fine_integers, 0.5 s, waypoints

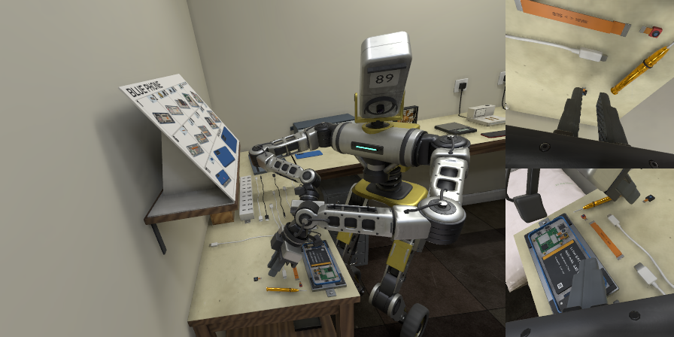R 441 -18 57, 67 40 -62, 52 -85 0, 0. L 594 -17 43, 44 -35 -83, 61 80 -1, 19. Base. Camera 899 425 612, -51 -75 -41, -77 62 -17
44106,-1767,5655,-25376,-7126,-12329,0,59371,-1700,4332,8190,24307,-2601,1900,0,0,0

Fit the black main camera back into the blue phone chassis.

44103,-1768,5642,-25370,-7131,-12327,0,63405,-5692,3076,7937,23715,-2707,1900,-7,1,-1
